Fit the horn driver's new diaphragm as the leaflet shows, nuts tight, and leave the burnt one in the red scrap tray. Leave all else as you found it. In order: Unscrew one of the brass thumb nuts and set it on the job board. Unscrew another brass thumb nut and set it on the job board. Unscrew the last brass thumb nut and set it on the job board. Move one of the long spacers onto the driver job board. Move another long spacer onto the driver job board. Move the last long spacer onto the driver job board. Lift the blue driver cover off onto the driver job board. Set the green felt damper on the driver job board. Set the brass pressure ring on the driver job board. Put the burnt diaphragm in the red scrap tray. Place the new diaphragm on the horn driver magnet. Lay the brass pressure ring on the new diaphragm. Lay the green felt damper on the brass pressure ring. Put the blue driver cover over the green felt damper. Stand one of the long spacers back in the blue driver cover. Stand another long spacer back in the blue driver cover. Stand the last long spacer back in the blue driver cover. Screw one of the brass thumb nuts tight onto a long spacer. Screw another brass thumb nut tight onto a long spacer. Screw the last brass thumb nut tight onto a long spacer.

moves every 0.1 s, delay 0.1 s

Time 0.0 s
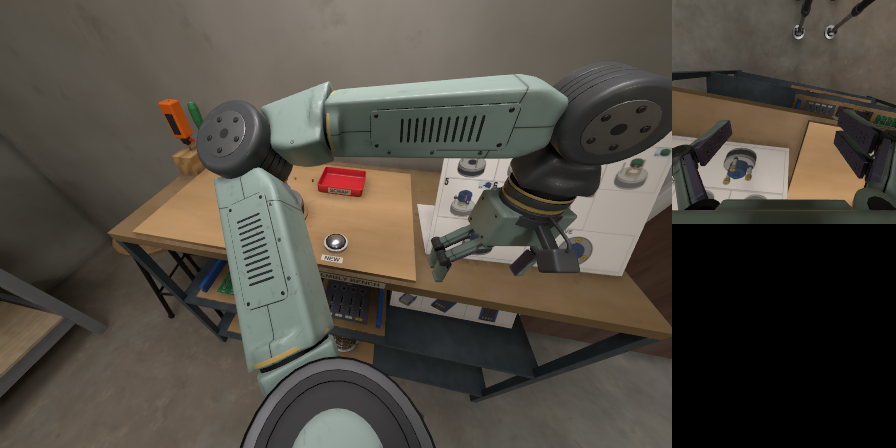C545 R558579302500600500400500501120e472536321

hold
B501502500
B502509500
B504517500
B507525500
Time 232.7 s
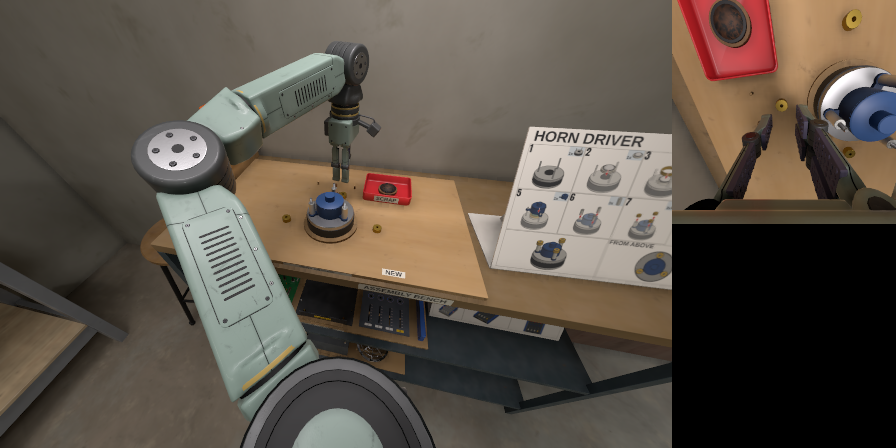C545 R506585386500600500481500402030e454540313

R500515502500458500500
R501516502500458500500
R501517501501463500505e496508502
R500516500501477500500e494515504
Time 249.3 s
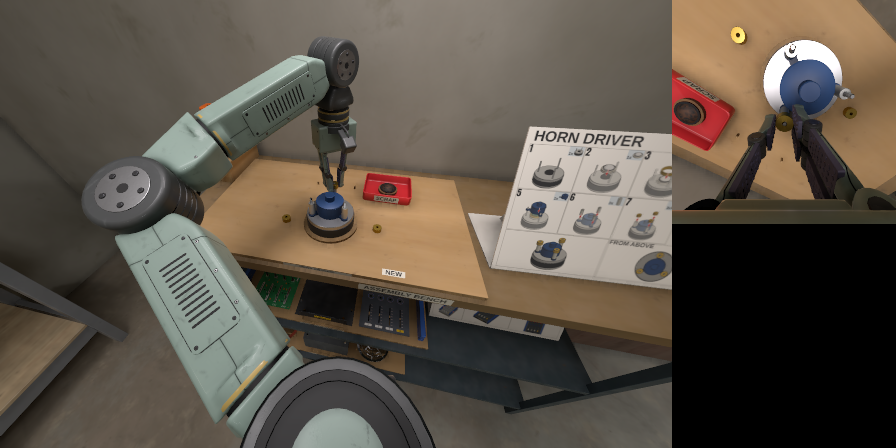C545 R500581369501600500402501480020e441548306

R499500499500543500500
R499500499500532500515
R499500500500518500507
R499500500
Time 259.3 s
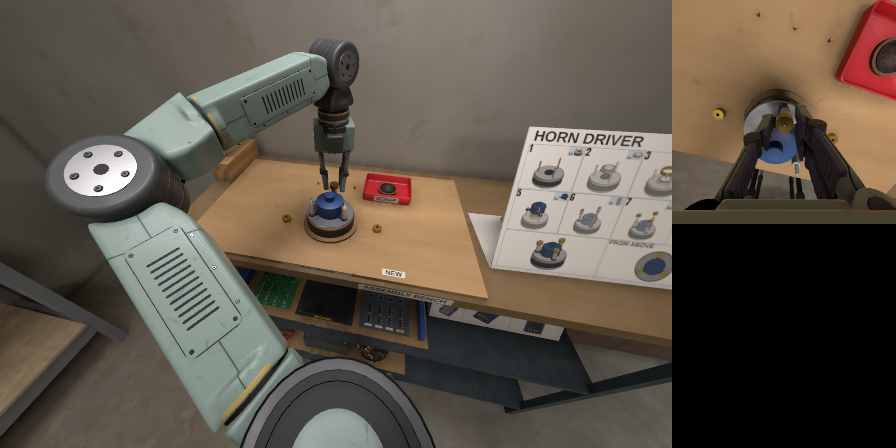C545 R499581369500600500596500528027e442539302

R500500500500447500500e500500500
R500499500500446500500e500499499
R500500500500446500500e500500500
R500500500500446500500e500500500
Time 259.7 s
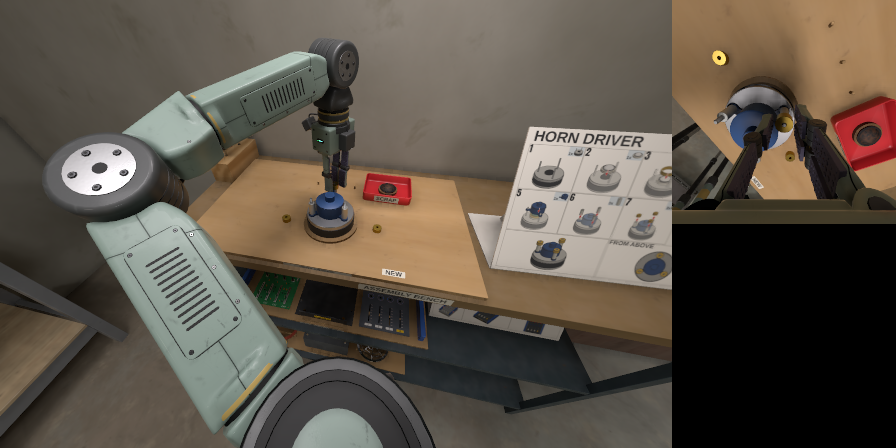C545 R499581369500600500546500589027e442539302

R500500500500448500500e499503501
R500500500500456500500
R500500500500467500500
R500500500500482500500
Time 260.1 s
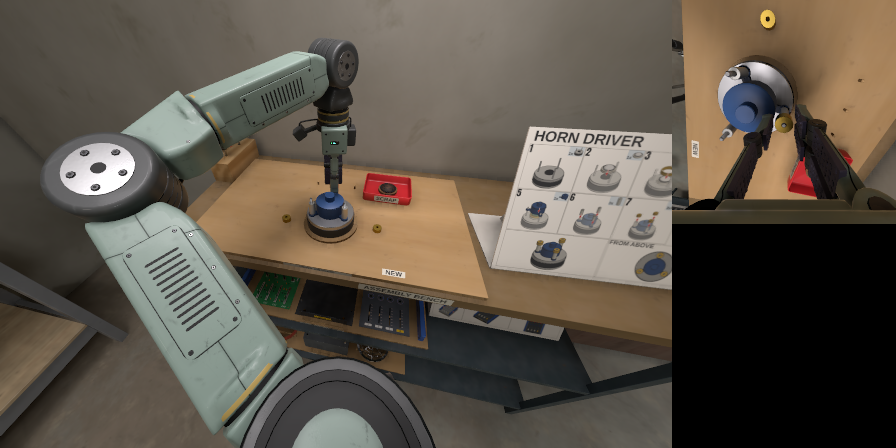C545 R499581369500600500481500598027e443537301

hold
R500500500
R500500500500500500484
hold
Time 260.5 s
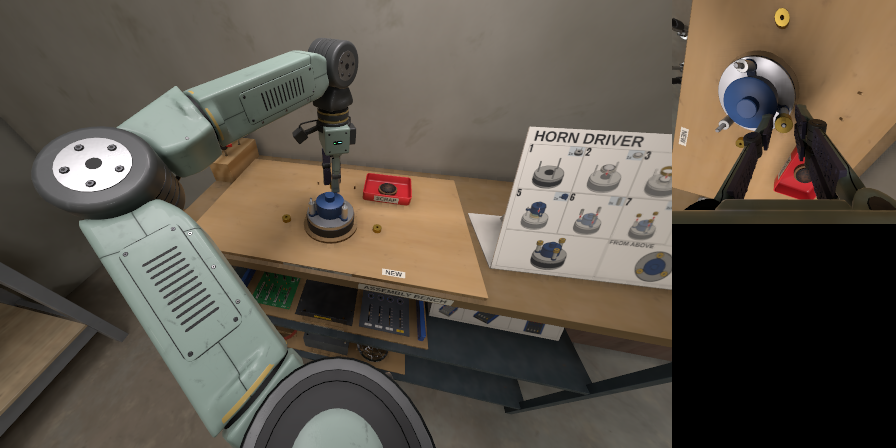C545 R499581369500600500477500597027e443537301

R500500500
hold
hold
hold
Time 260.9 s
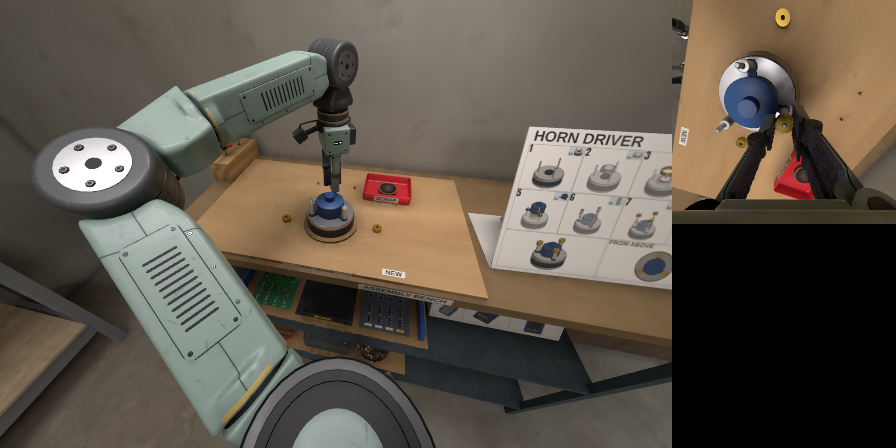C545 R499581369500600500476500597021e443537301

hold
hold
hold
hold
R500500500500513500500
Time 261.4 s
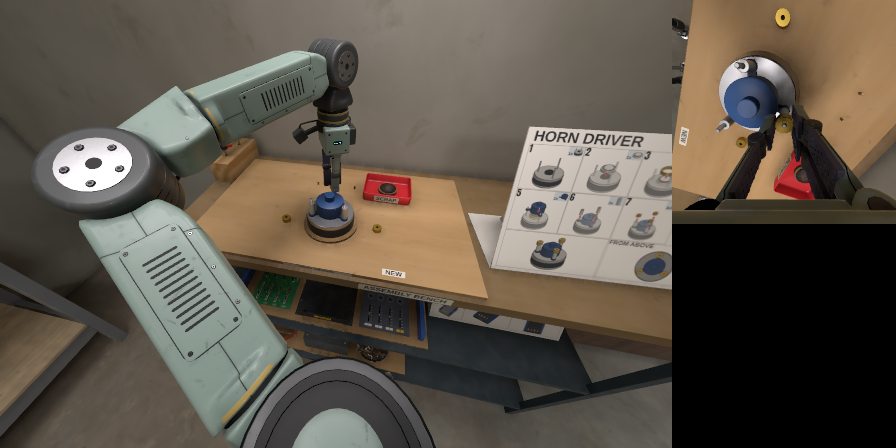C545 R499581369500600500477500597020e443537301

R500500500500527500500e498512507
R500499500500539500500
R500499500500548500500
R500500500500553500500
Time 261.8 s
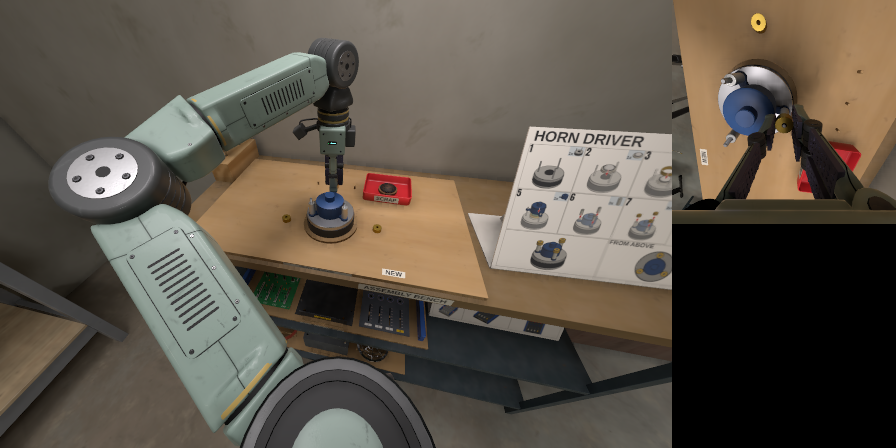C545 R499581369500600500513500599020e442541303

R500500500500553500500
R500500500500554500500
R500500500500553500500e500504502
R500500500500554500500
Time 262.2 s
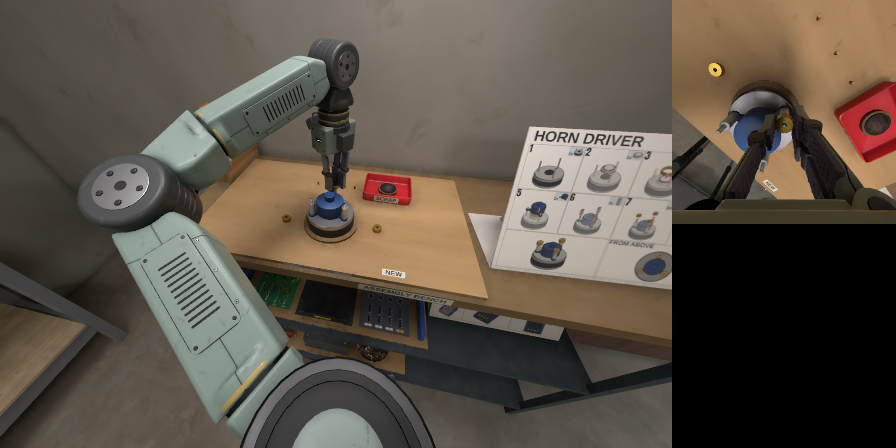C545 R499581369500600500586500551020e441547306

R500500499500554500500e500503502
R500500499500554500500e500498499
R500500499500553500500
R500500499500554500500e500497499
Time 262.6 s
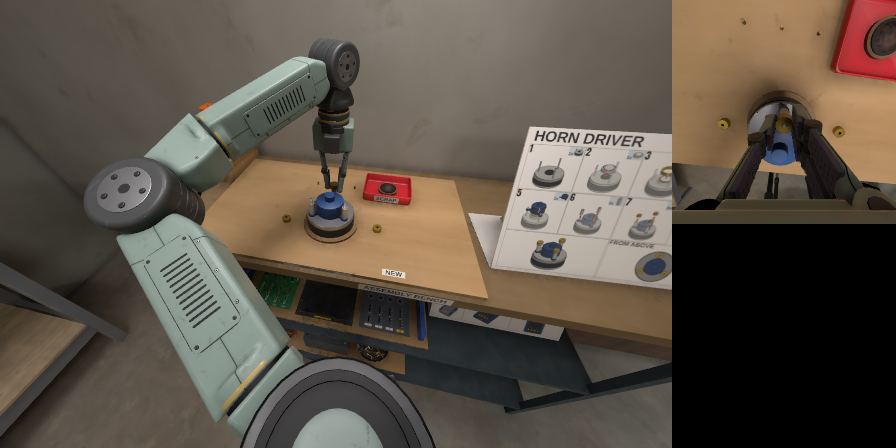C545 R500581369500600500598500482020e441548306

R499500499499554500500
R499500499500554500500e500503502
R499500499500555500500e500498499
R499500499500554501500
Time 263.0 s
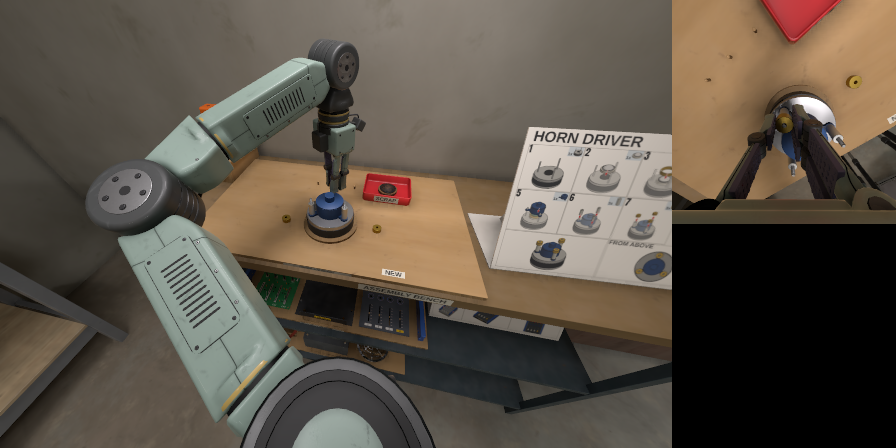C545 R500581369500600501544500410020e441548306

R499500500500552501500e501497499
R499500500500553500500
R499500500500553500500e500498499
R499500500500553501500e500496498
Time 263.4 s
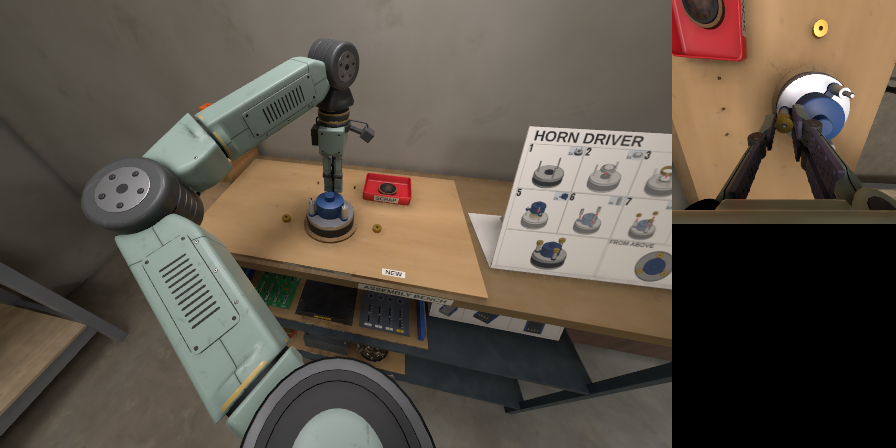C545 R500581369500600500465501406020e441548306

R499500500500553501500
R499500501500554500500e500500500
R499500501500554500500e500498499
R499500501500554500500e500497499
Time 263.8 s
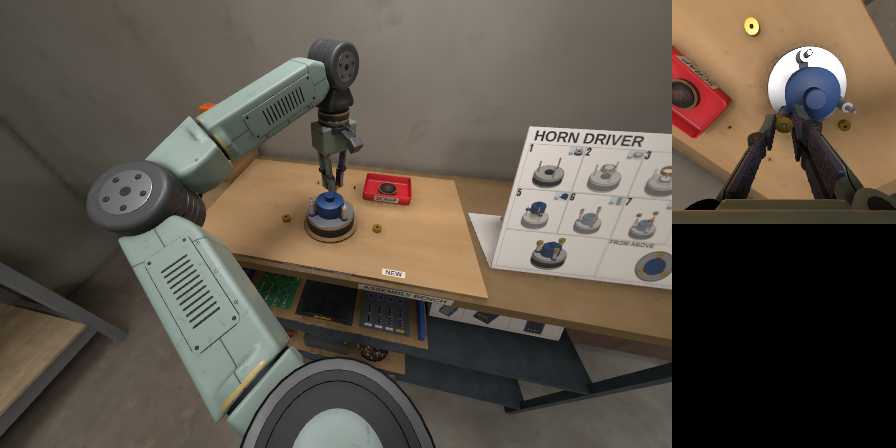C545 R500581369501600500408501460020e441548306

R499500501500552500500e500498499
R499500501501544500500
R499500501501532500514
R499500501500518500507
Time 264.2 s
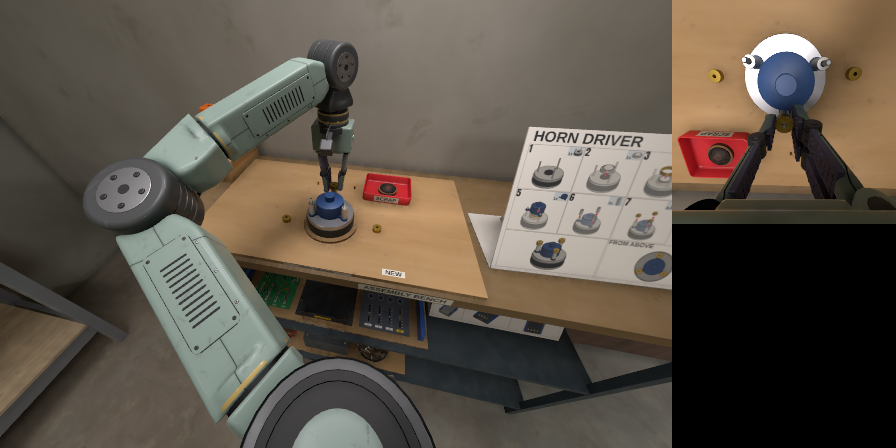C545 R500581369501600500404501530020e441549307

R500500501500506500500
hold
R500500500501498500500
R500500500500488500500
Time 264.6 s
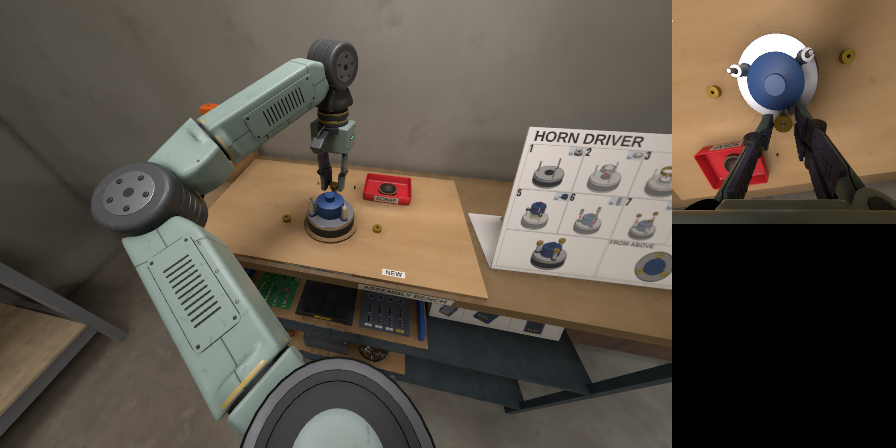C545 R500581369500600500408501539027e441550307

R500500500500475500500
R500500500500461500500
R499500500500451500500
R500500500500447500500e502481491
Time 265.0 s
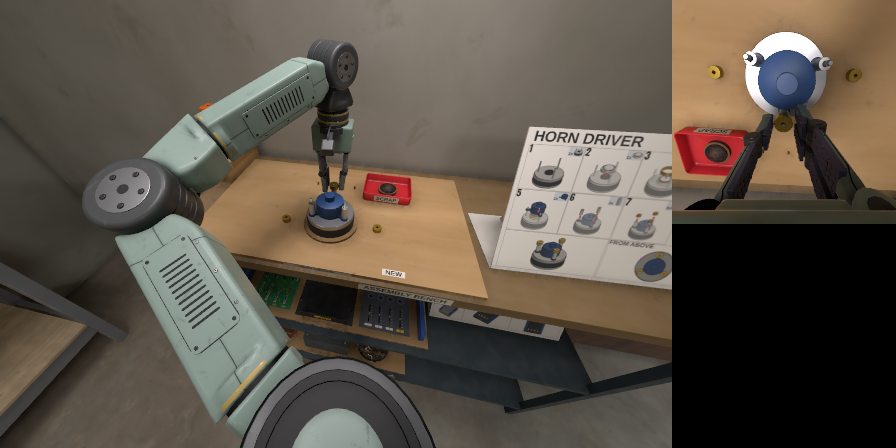C545 R499581369500600500400500495027e441546305

R500500500500445500500
R500499500500446500500
R500499500500446500500e501495497
R500500500500446500500
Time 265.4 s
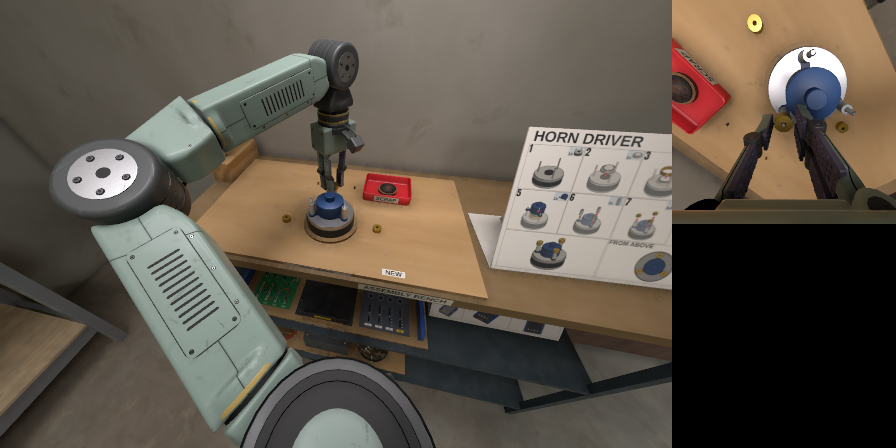C545 R499581369500600500428500431027e442539302

R500500500500445500500e499502501
R500499500501446500500
R501501500501446500500e499500499
R500500499500446500500e500501500
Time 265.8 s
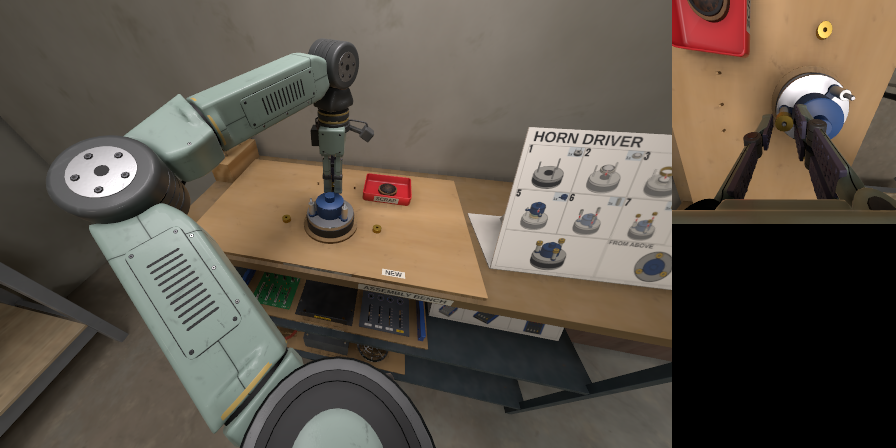C545 R499581369500600500502500400027e442539302

R500500500500447499500e500502501
R500500500500447500500e500500500
R500500500500447500500e500501501
R500499500500446500500e500500500
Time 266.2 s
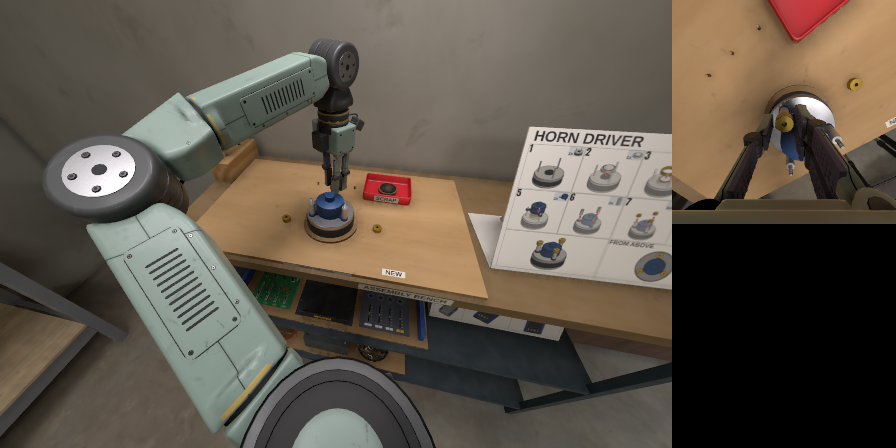C545 R499581369499600500580500440027e442539302

R500499500500446500500e500501501
R500500500500446500500e500500500
R500501500500447500500e501497499
R500500500500447500500e500499499
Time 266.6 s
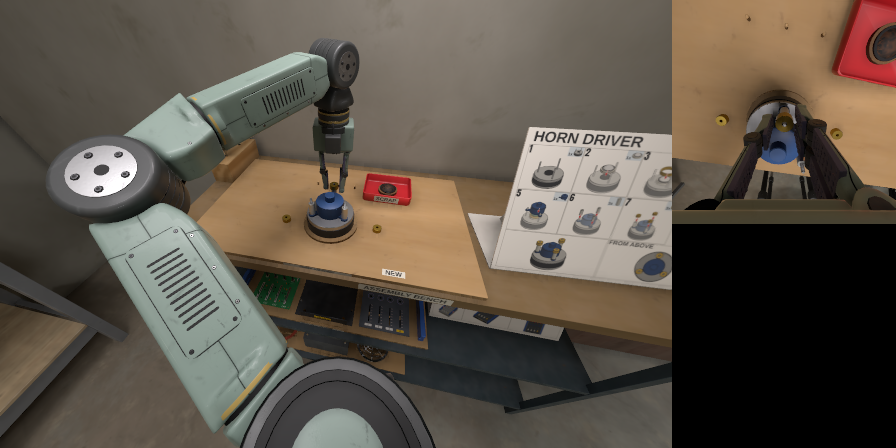C545 R499581369500600500598500518027e442539302

R500499500500446500500e500499499
R500500500500446500500e500502501
R500500500500446500500e500500500
R500500500500447500500e500501501
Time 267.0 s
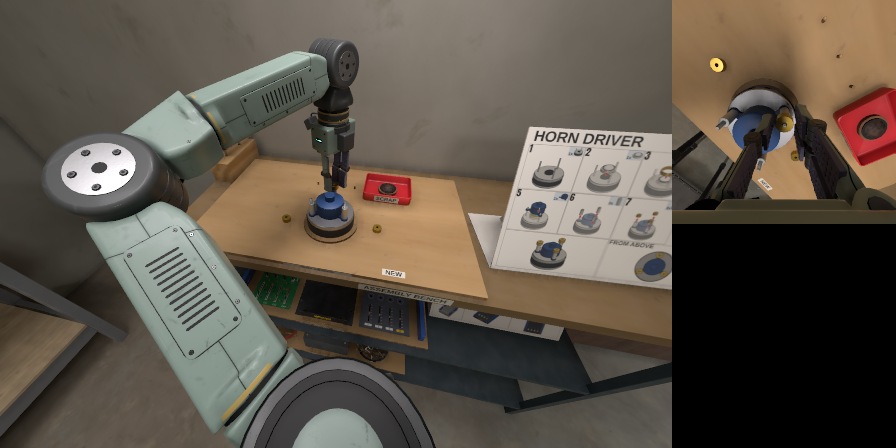C545 R499581369500600500562500578027e442539302

R500500500500448500500
R500500500500456500500e502494497
R500499500500467500500e499504502
R500500500500482500500
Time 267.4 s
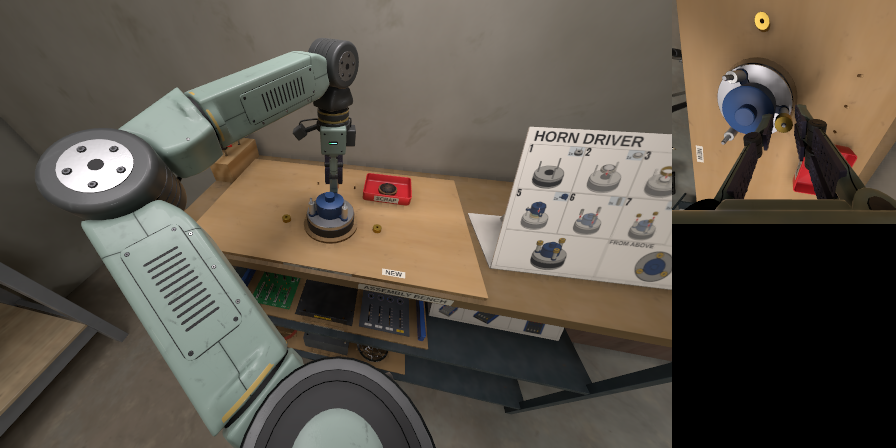C545 R499581369500600500487500599027e442538301

hold
hold
R500500500500501500484
hold
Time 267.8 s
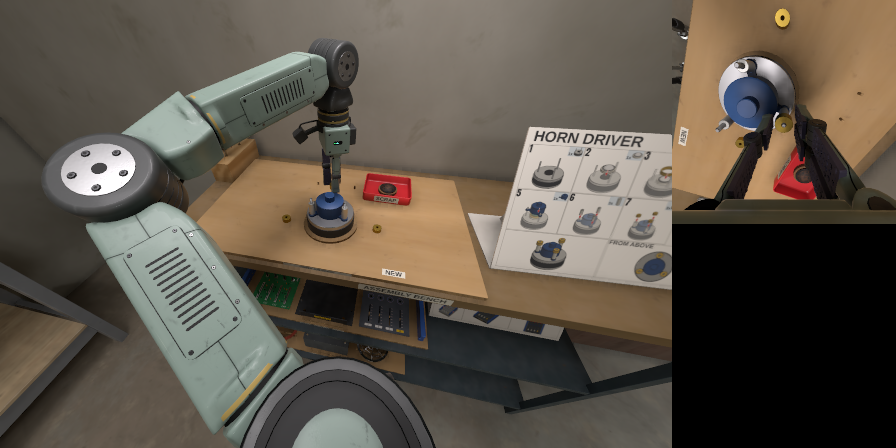C545 R499581369500600500477500597027e442539302

hold
hold
hold
hold
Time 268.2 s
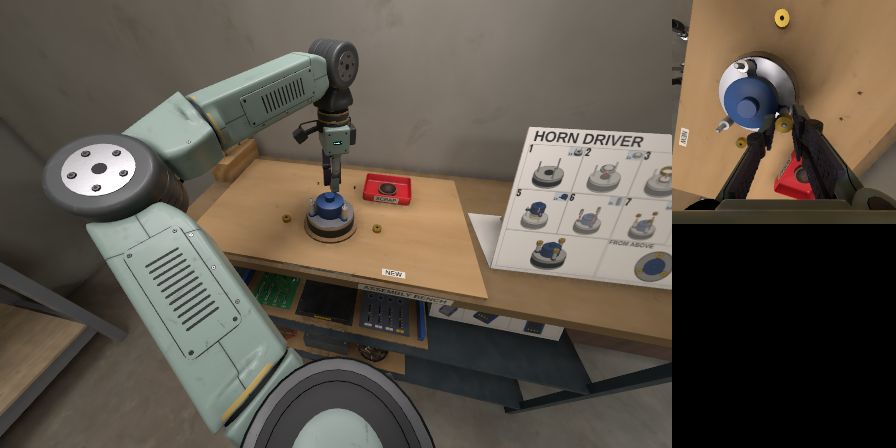C545 R499581369500600500477500597021e442539302

hold
hold
hold
hold
R500500500500522500500
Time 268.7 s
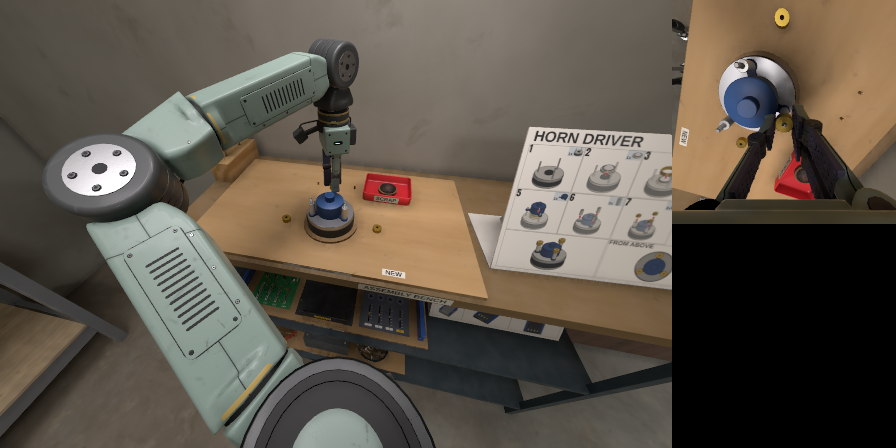C545 R499581369500600500477500597020e442539302

R500500501500544500500e497517508
R500500501500552500500
R500500501500552500500
R500500501500553500500
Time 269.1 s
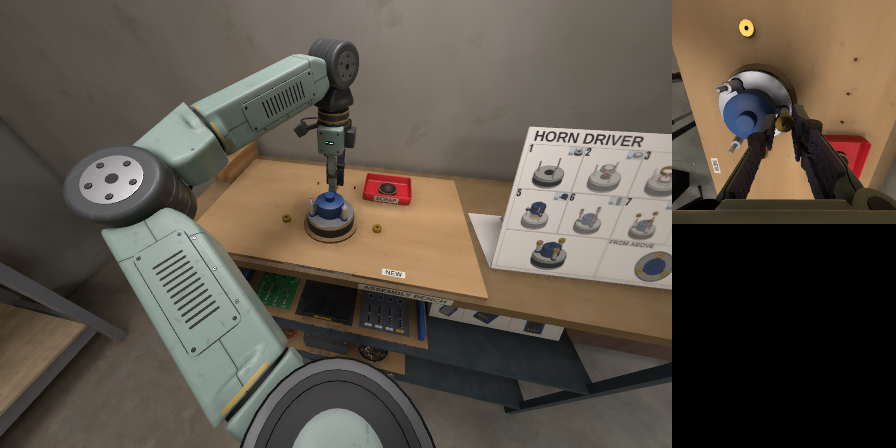C545 R499581369500600500537500593020e441545305

R500500501500554500500e500507504
R500500501500553500500e500502501
R500500501500552500500
R500500501500553500500e500499499
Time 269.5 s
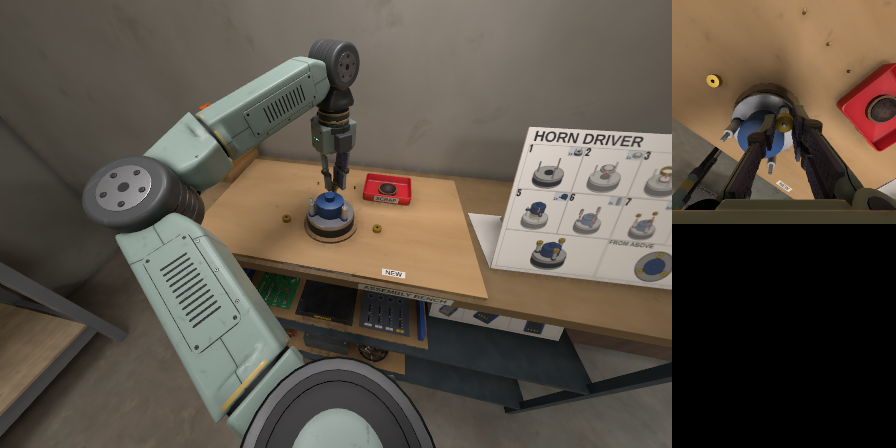C545 R499581369500600500593501538020e441548307

R500500500500554500500
R500500500500553500500e499498498
R500500500500553500500e500496498
R500500500500553500500
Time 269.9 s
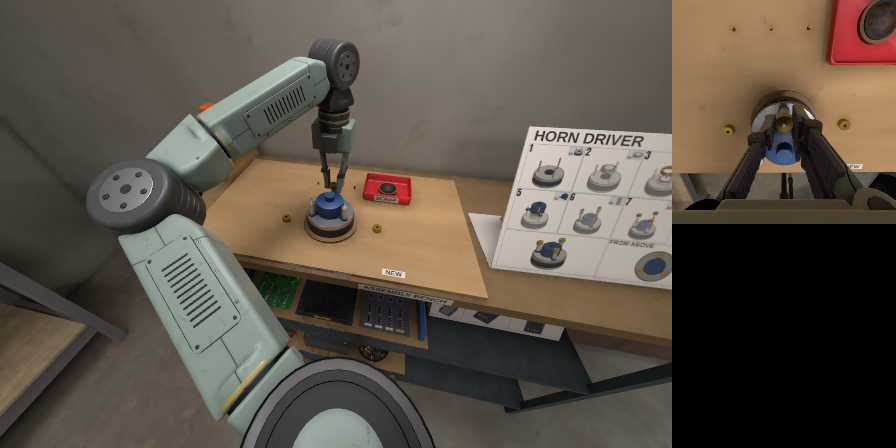C545 R500581369499600500591500459020e441547306

R499500501500553500500e500500500
R500500501500553500500
R500500501500551500500e500498499
R500500501500541500500e500492496
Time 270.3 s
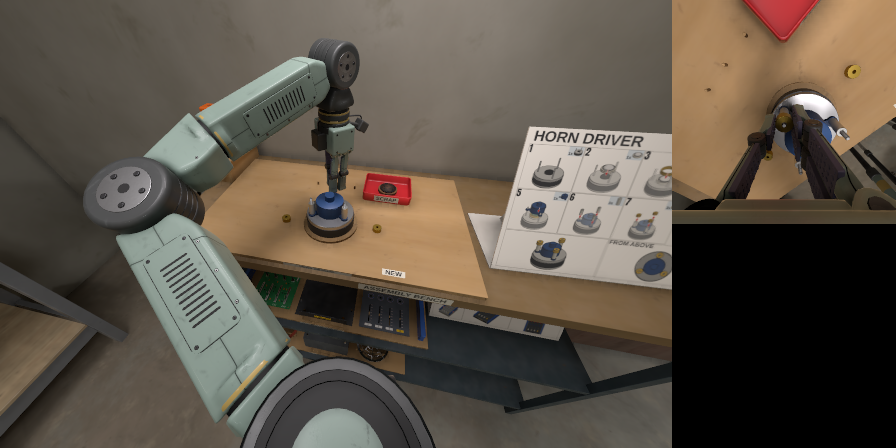C545 R500581369500600500535500406020e441548306

R500500501500532500500
R499500501500527500500
R499500501500526500500
R499500501500525500500e500501500
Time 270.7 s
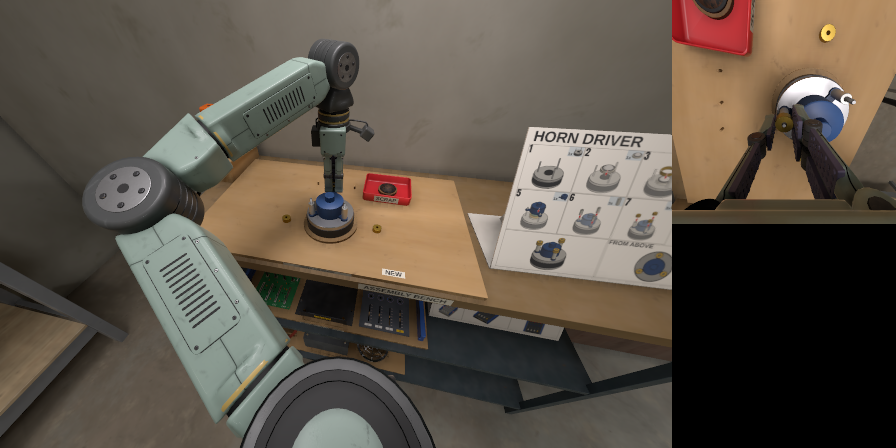C545 R500581369500600500491500400020e441548306

R499500501500526500500e500493496
R499500501500526500500
R499500500501525500500
R499500500501526500500
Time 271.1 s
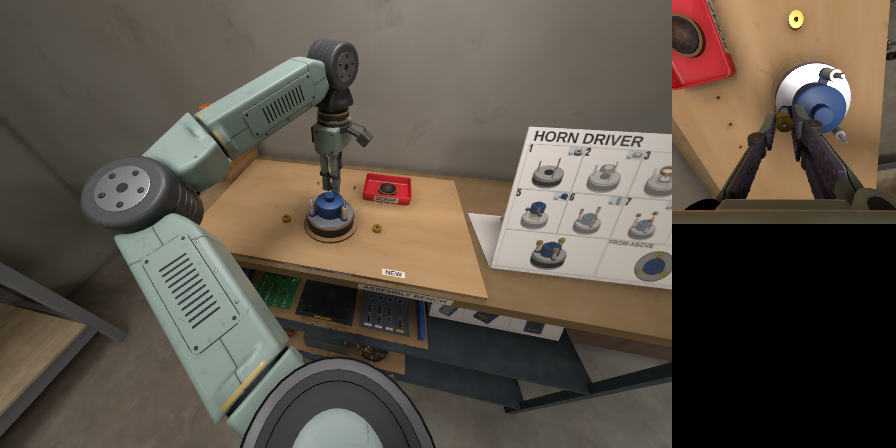C545 R500581369500600500449500414020e441548306

R499500501500525500500
R499500501500519500500e501498500
R500500500500494500500e500498499
hold
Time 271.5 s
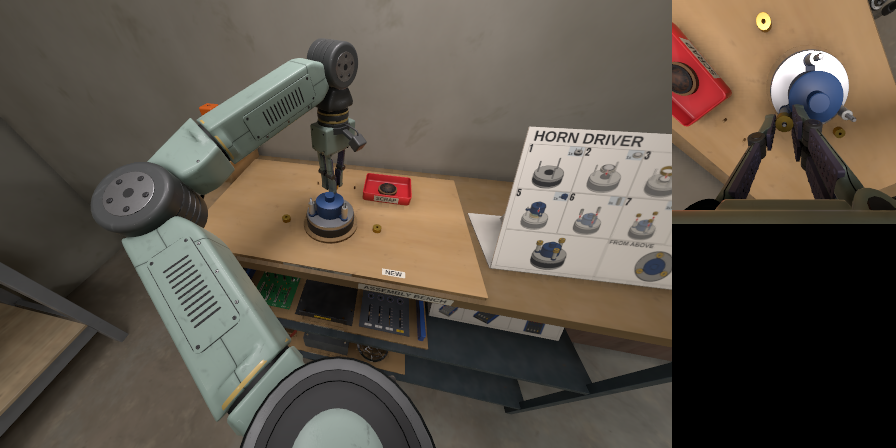C545 R500581369501600500427501432020e441549307

hold
hold
hold
R500500500500509500500e500491495
R500500499500519500500
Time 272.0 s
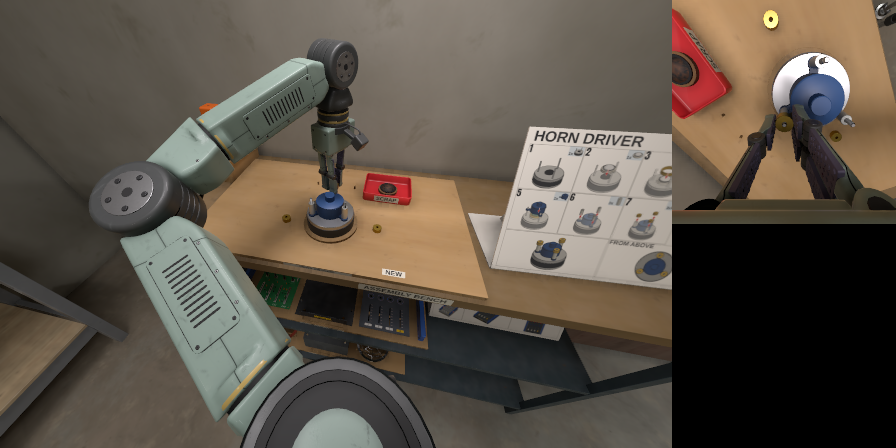C545 R500581369501600500432501426020e441548306

R500500499500523500500e499500499
R500500499500522500500
R500500499500515500500
hold
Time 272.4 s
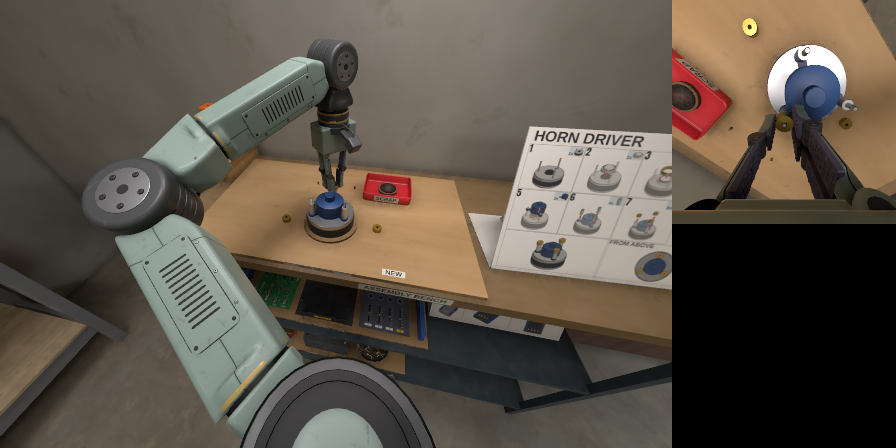C545 R500581369501600500413501450020e441549306

hold
R500500500500501500515
R499500500500500500507
R499500500500500500500
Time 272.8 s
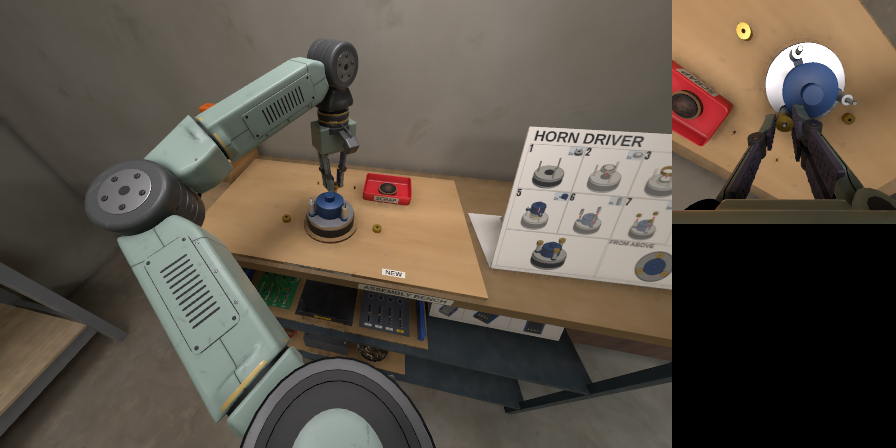C545 R500581369501600500412501452023e441549306

R500500500
R501499500
R501491499
R502484498500498500500
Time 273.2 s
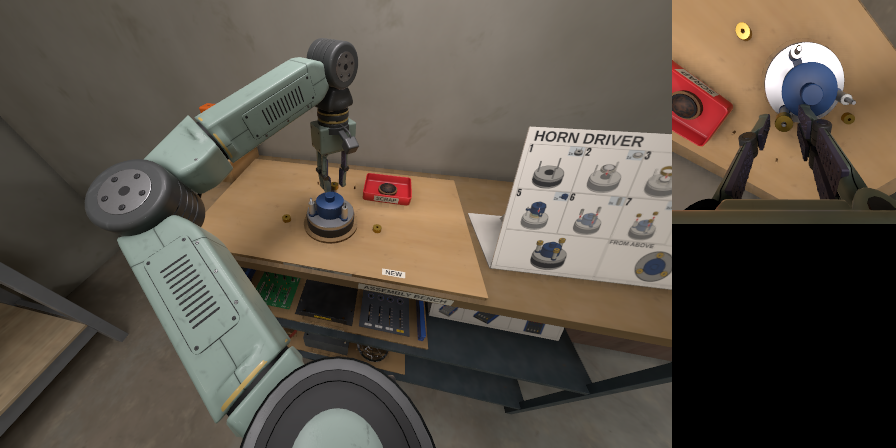C545 R500581369501600500412501452033e441548306

R510484494500491500500
R518488489500481500500
R523493485500470500500
R525497484500461500500
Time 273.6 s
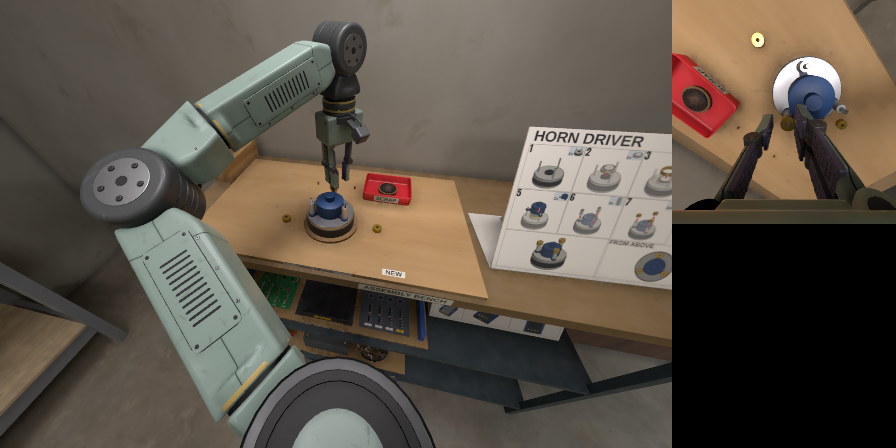C545 R504575366501600500420501440027e443544306

R525499484500458500500
R525500484499457500506e508489500
R526501484499456499500e508497505
R524504485500457499503e507500506
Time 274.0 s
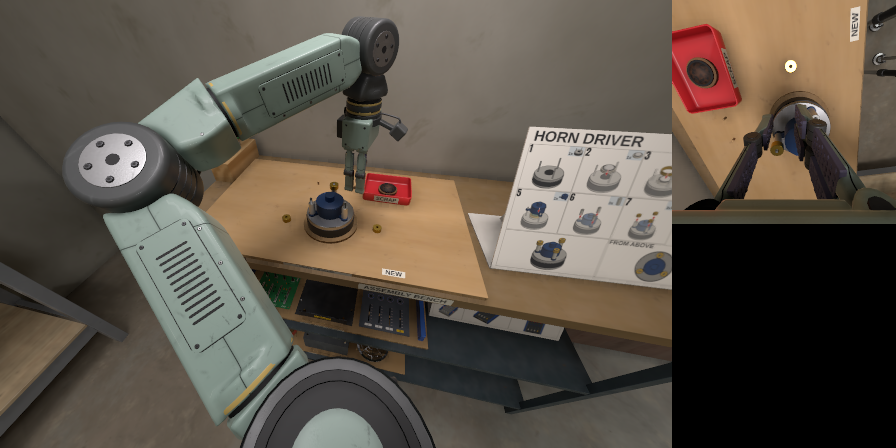C545 R515574359500600500470500405028e447537305

R522510486500457500500e506501506
R519517488500457500500e504505507
R513523492500457500500e500513509
R509527494499457499500e498513507
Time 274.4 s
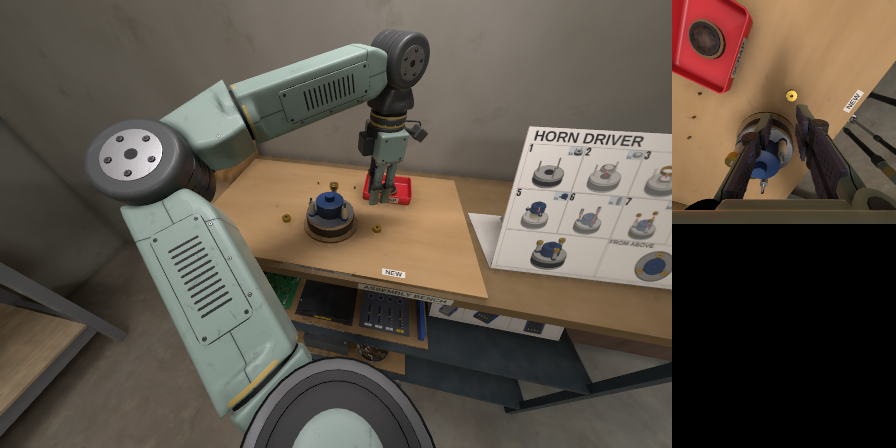C545 R525578353500600501534501406031e449537308

R506529496500460499500e497507502
R503529497500465500500e496514505
R501524499500478500505e496517506
R500518500500491499500
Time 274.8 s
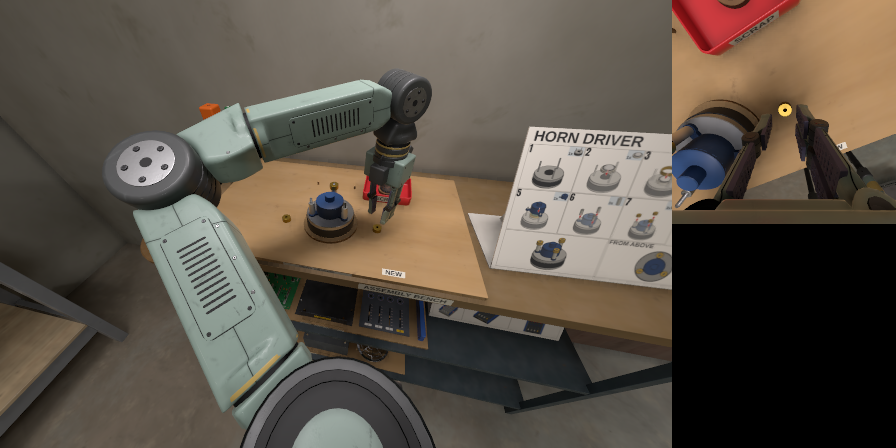C545 R528592351500600500583500444031e448545311

R500509500
R500502500500500500496
hold
hold
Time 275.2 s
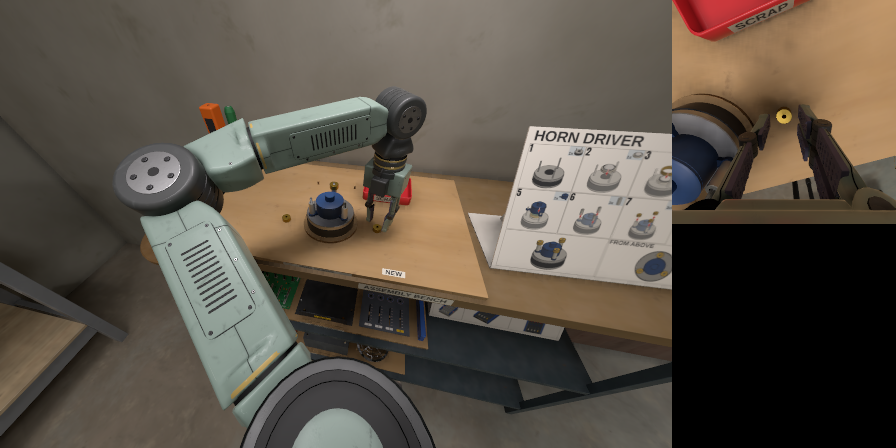C545 R528595351500600500585500448033e447546311

hold
hold
hold
R499508499
R499516499499499500500
